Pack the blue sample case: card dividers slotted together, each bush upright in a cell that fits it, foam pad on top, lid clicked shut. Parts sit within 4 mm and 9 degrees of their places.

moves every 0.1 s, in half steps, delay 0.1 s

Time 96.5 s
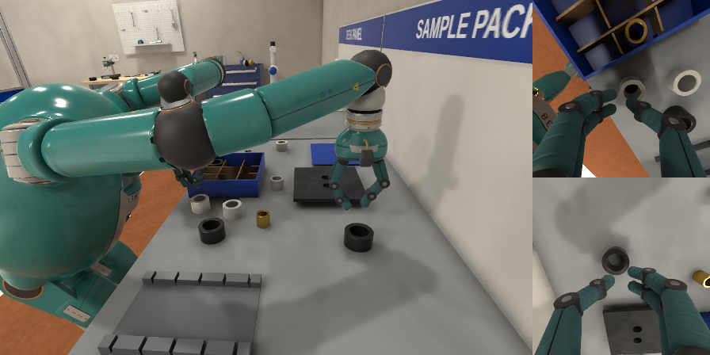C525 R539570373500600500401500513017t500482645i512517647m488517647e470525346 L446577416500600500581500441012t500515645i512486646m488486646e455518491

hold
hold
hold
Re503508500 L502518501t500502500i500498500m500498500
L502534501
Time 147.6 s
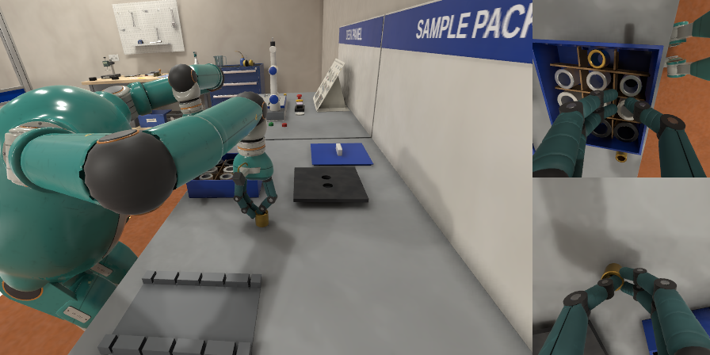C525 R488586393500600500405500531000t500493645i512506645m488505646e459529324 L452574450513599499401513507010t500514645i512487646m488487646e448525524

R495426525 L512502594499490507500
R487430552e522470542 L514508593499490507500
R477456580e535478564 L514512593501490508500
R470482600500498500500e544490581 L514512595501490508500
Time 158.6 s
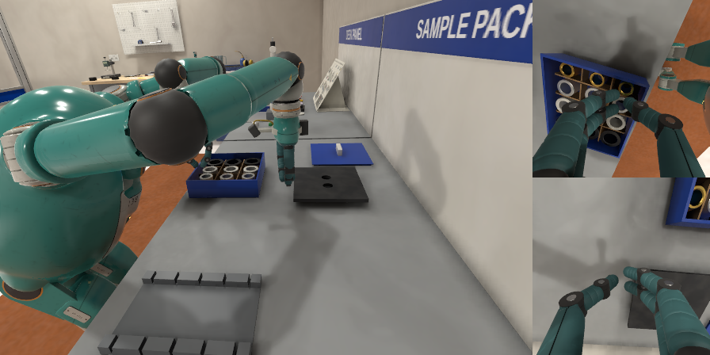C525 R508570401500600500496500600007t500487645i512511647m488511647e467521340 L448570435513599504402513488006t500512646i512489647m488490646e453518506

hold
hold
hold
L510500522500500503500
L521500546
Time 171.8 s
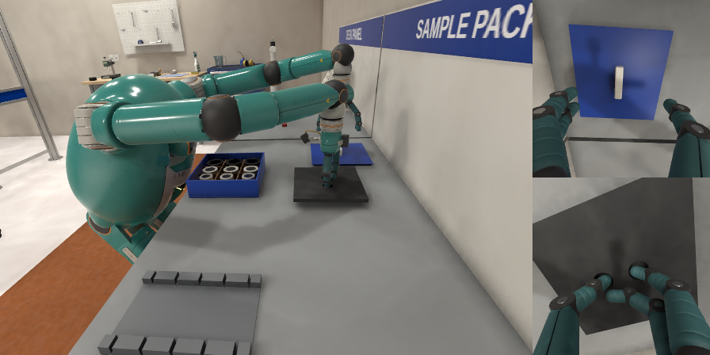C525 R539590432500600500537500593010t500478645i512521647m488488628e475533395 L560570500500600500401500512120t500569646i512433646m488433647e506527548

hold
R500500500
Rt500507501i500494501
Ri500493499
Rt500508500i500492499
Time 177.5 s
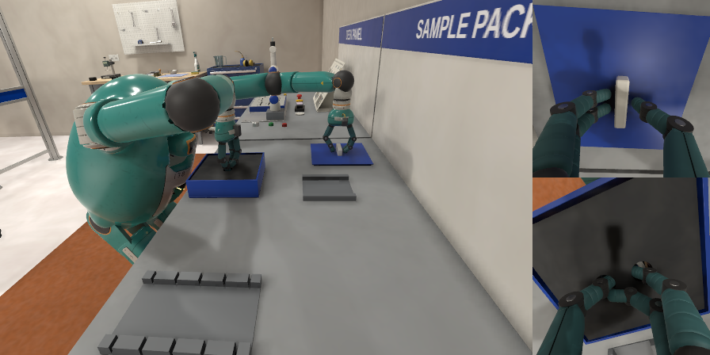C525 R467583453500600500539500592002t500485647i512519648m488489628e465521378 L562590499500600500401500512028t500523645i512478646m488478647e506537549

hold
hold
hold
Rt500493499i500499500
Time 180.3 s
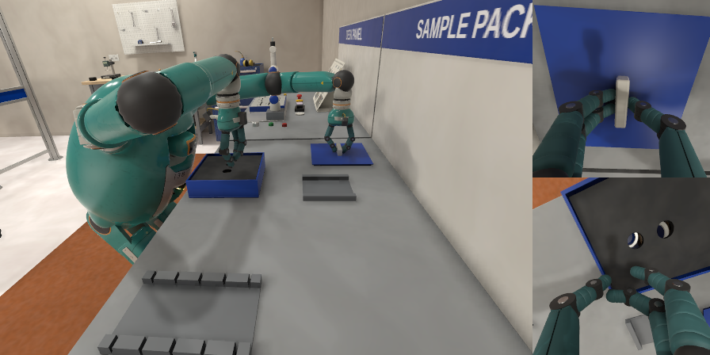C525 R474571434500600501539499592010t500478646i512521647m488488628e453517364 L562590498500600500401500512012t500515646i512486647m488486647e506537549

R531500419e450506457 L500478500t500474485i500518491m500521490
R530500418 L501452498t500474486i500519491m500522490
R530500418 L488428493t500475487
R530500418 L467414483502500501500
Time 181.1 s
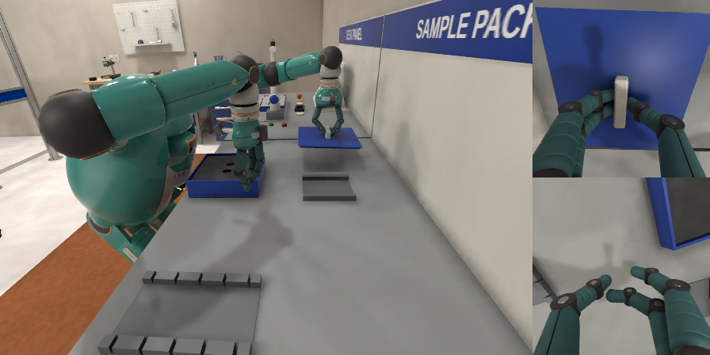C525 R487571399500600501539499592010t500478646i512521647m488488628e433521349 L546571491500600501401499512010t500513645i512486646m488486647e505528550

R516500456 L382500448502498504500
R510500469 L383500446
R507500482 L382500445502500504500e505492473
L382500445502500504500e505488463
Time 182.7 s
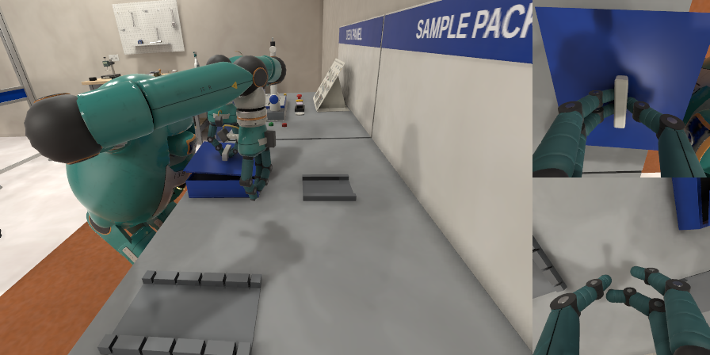C525 R490571390500600500539500592010t500478646i512521647m488488628e429521347 L465571455495600506401495509010t500513645i512486646m488486647e504522516

hold
L500500500498500496500
L499502502498500493500
L499510502500502494500
L499518502
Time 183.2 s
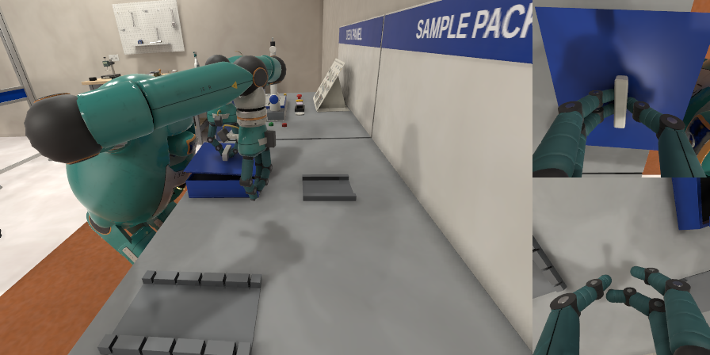C525 R490571390500600500539500592010t500478646i512521647m488488628e429521347 L465571455498600505400497509010t500513645i512486646m488486647e504521516

L500518500
L501510498
L505504494
L508502491t500476488i500520491
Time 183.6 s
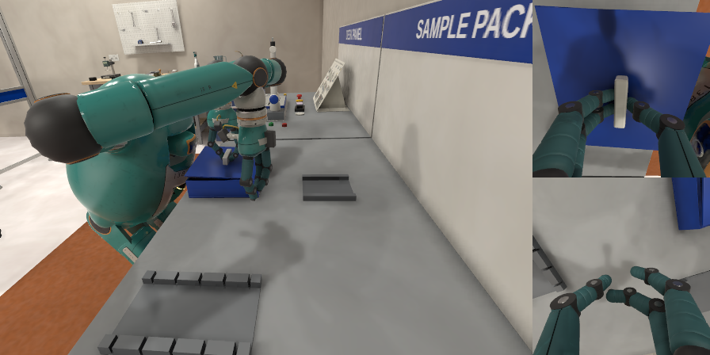C525 R490571390500600500539500592010t500478646i512521647m488488628e429521347 L465575455499600505401498510010t500513645i512486646m488486647e504523515

L505504494497500497500
L503508497492498494500
L500508500491498492500
L500508500492500494500
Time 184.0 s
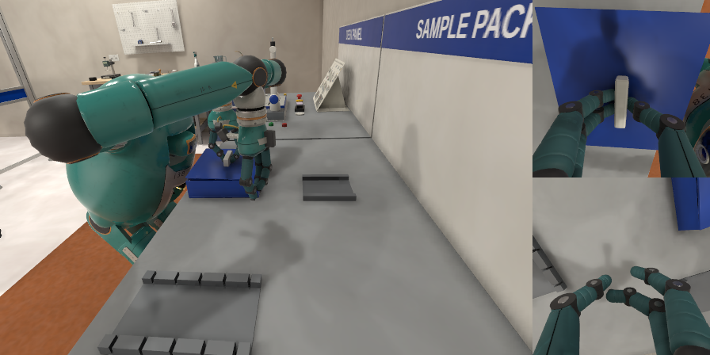C525 R490570390500600500539500592010t500478646i512521647m488488628e429521347 L466576454501600503400500510010t500514645i512487646m488487647e504523515

L499508502
L499506502
L499504502
hold
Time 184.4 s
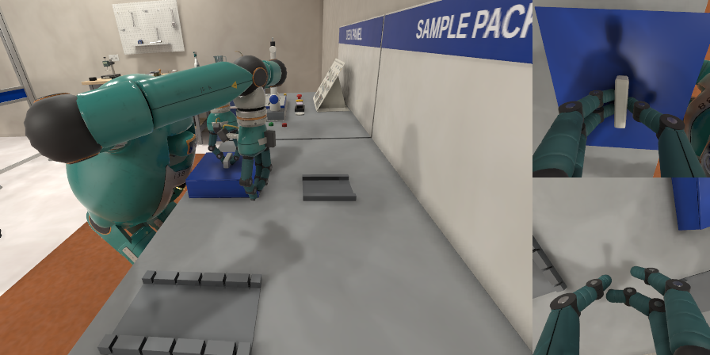C525 R490570390500600500539500592010t500478646i512521647m488488628e429521347 L466577454504600500401504510010t500513645i512487646m488487647e505524516

hold
L499508502
L499512502
L499516502
L499520502
L500524500t500475486i500519491
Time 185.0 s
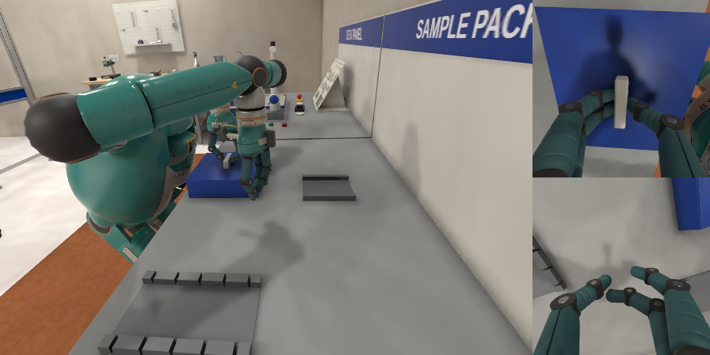C525 R490570390500600500539500592010t500478646i512521647m488488628e429521347 L465578455504600499401504510010t500513645i512486646m488486647e505524517

L502526501
L502526501
hold
L502518501
L502508501
L502502501
L502498501
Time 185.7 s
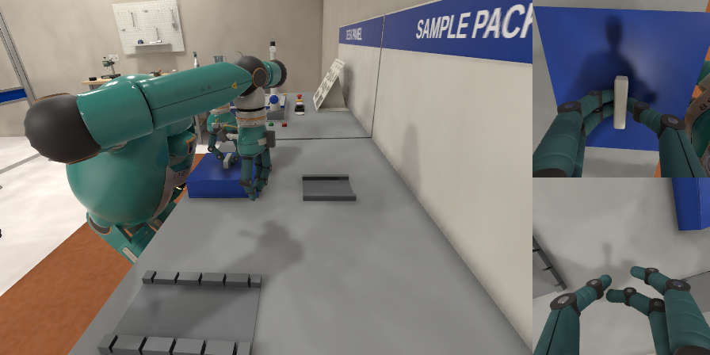C525 R490571390500600500539500592010t500478646i512521647m488488628e429521347 L465578455504600500401504510010t500513644i512486646m488486646e505524517

L502496501
hold
L500496500
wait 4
Rt500494500i500507500m500529516 Lt500487495i500510497m500511496
Rt500486500i500515500m500548519 Lt500501500i500501500m500501500
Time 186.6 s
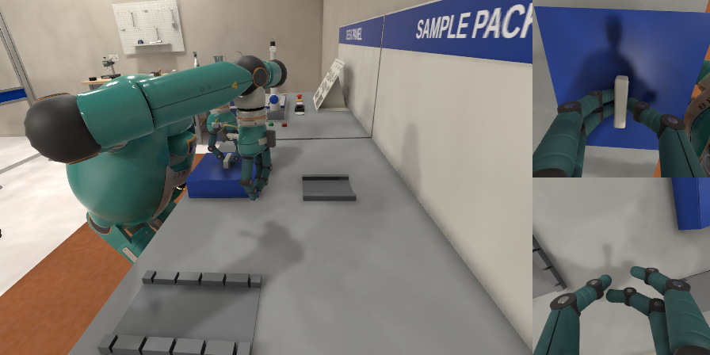C525 R490570390500600500539500592014t500476646i512522647m488494632e429521347 L465578455504600500401504510011t500513645i512486646m488486647e505524516

Rt500479500i500521500m500545513 Lt500501500i500499500m500499500
Rm500531505 Lt500502499i500497499m500497499
Rm500516501 Lt500502499i500496499m500496499
Lt500508500i500492500m500491500
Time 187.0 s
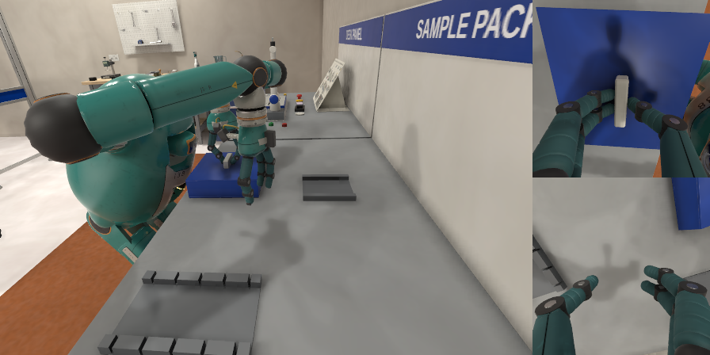C525 R490570390500600500539500592065t500457646i512541647m488538647e429521347 L465577455504600500401504510016t500516645i512484646m488484646e505524516

Lt500516501i500484501m500484501
Lt500523501i500478501m500478500
Lt500520501i500481501m500481500
Lt500512500i500488500
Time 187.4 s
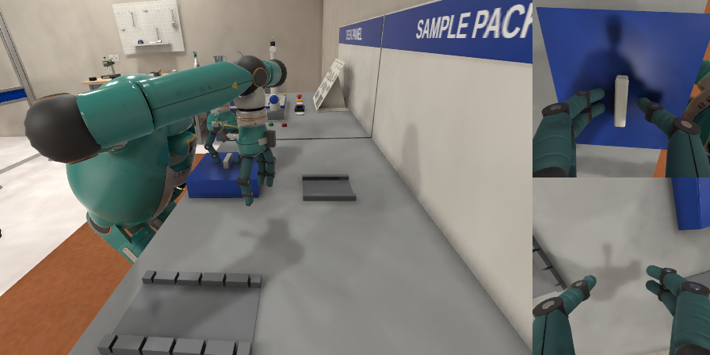C525 R490571390500600500539500592070t500456646i512543647m488543647e429521347 L465577455504600500401504510059t500539646i512462647m488463647e505524516

hold
hold
Lt500501500
hold
L505494510
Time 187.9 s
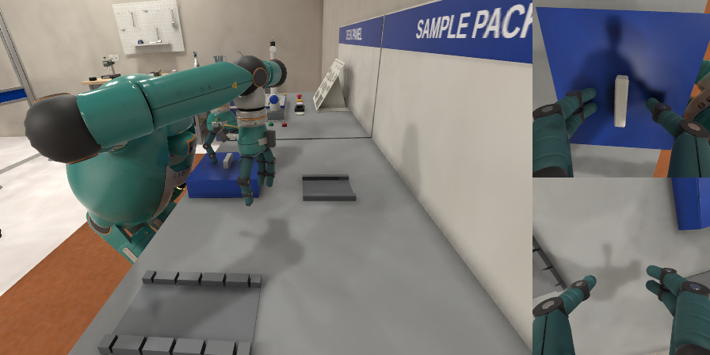C525 R490571390500600500539500592070t500456646i512543647m488543647e429521347 L465577455504600500401504510069t500544646i512457647m488457647e505524516

L514484527
L525470548500500503500
L534458565
L542450580500500503500e500476602
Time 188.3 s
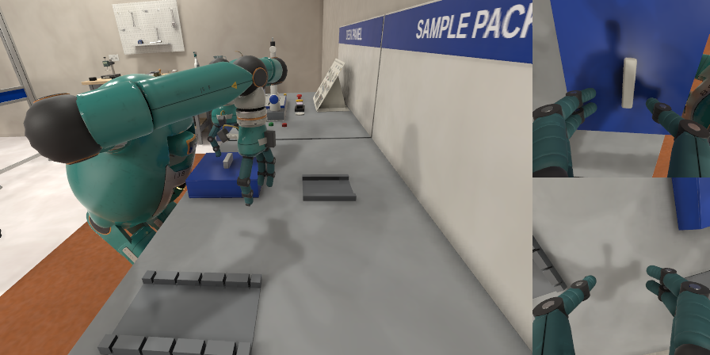C525 R490571390500600500539500592070t500456646i512543647m488543647e429521347 L470571464502600500401502510070t500544646i512457647m488457647e506522528

L544448587500500503500
L543448586
L538450579502500501500
L531460563
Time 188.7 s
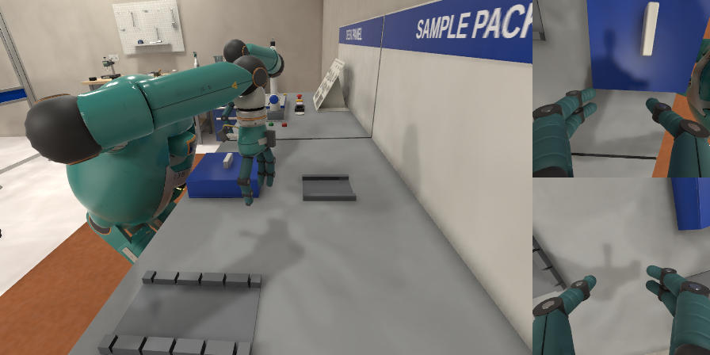C525 R490570390500600500539500592070t500456646i512543647m488543647e429522347 L478561480501600499400501510070t500544646i512457647m488457647e504519546

L522474542502500501500
L512486523
L505494510502500501500
hold
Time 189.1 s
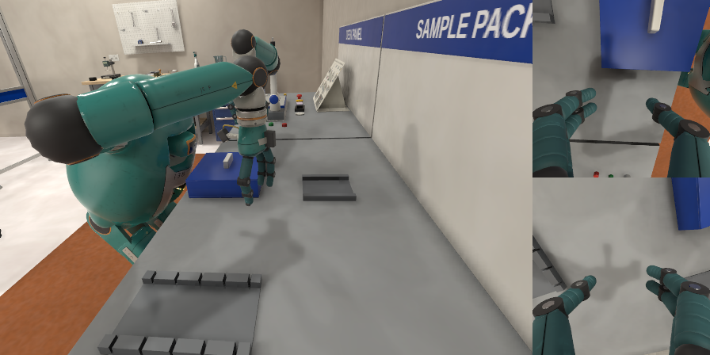C525 R490571390500600500539500592070t500456646i512543647m488543647e429522347 L482556488500600500401500510070t500544646i512457647m488457647e501518558

hold
hold
hold
hold
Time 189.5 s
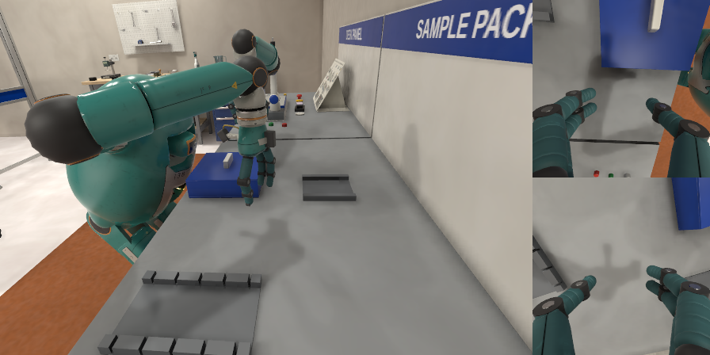C525 R490571390500600500539500592070t500456646i512543647m488543647e429522347 L482556488500600500401500510070t500544646i512457647m488457647e501518558

hold
hold
hold
hold
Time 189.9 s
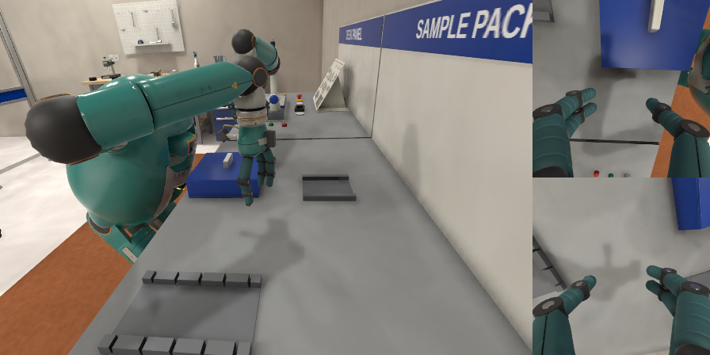C525 R490571390500600500539500592070t500456646i512543647m488543647e429522347 L482556488500600500400500510070t500544646i512457647m488457647e501518558

done
